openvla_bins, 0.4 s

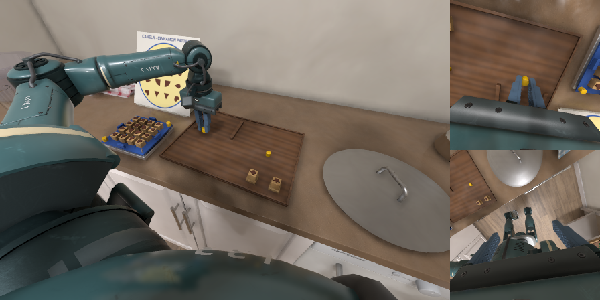R 288 -59 40, 0 72 70, 80 42 -43, 110. L -67 -74 571, 0 71 70, -90 -30 32, 15. Base. Head 37 44. Camera 1347, 0 -72 -70

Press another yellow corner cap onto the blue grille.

128 128 128 128 128 128 255 51 142 112 128 92 93 17 128 128 128 128 128
